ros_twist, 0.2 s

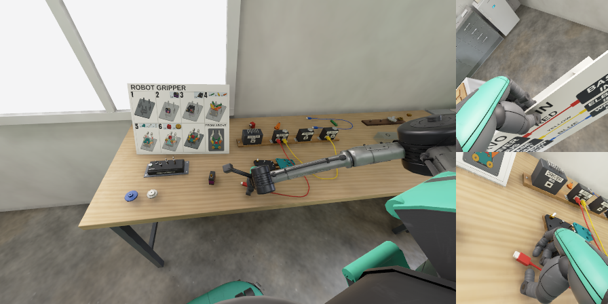R 410 -264 -5, 6 8 -100, 76 -65 -1, 13, tips 17 28 106, 17 67 107, 6 44 74, -10 41 66, -22 39 60. L 104 623 380, -7 -14 -99, -45 -88 15, 0, tips 15 -38 125, 22 -51 126, 4 -52 125, -13 -51 122, -27 -54 109. Base. Camera 111 -32 532, 66 -29 -69, -38 -93 3

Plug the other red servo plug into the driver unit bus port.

right_twist: {linear: {x: 0.000, y: 0.000, z: 0.000}, angular: {x: 0.00, y: 0.00, z: 0.00}}
right_gripper: {position: 0.006}
right_thumb: {thumb_x: 0.000, thumb_y: 0.024, thumb_z: 0.000}
right_index: {index_x: 0.001, index_y: -0.020, index_z: -0.004}
right_middle: {middle_x: 0.000, middle_y: 0.000, middle_z: 0.000}
right_ring: {ring_x: 0.000, ring_y: 0.000, ring_z: 0.000}
right_little: {little_x: 0.000, little_y: 0.000, little_z: 0.000}
left_twist: {linear: {x: 0.000, y: 0.000, z: 0.000}, angular: {x: 0.00, y: 0.00, z: 0.00}}
left_gripper: {position: 0.000}
left_thumb: {thumb_x: 0.000, thumb_y: 0.000, thumb_z: 0.000}
left_index: {index_x: -0.003, index_y: 0.018, index_z: -0.013}
left_middle: {middle_x: 0.000, middle_y: 0.000, middle_z: 0.000}
left_ring: {ring_x: 0.000, ring_y: 0.000, ring_z: 0.000}
left_little: {little_x: -0.008, little_y: 0.002, little_z: 0.000}
cmd_vel: {linear: {x: 0.000, y: 0.000}, angular: {z: 0.00}}
